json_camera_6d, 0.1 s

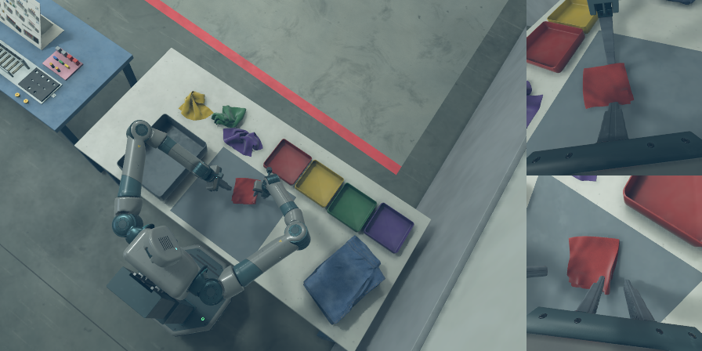R -19 109 2216, -24 30 92, 95 25 17, 45. L -188 69 2203, 48 38 79, -14 92 -37, 0. Base. Camera 2976, 5 -34 -94
{"right": {"position": [-0.019, 0.109, 2.216], "rotation": [0.183, -0.921, 0.343, 0.954, 0.251, 0.165], "gripper": 0.045}, "left": {"position": [-0.188, 0.069, 2.203], "rotation": [0.866, -0.068, -0.495, -0.137, 0.920, -0.366], "gripper": 0.000}, "base": [0.000, 0.000, 0.000]}

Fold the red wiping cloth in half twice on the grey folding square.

{"right": {"position": [-0.032, 0.092, 2.225], "rotation": [0.183, -0.923, 0.338, 0.977, 0.208, 0.038], "gripper": 0.042}, "left": {"position": [-0.188, 0.069, 2.203], "rotation": [0.866, -0.068, -0.495, -0.137, 0.920, -0.366], "gripper": 0.000}, "base": [0.000, 0.000, 0.000]}
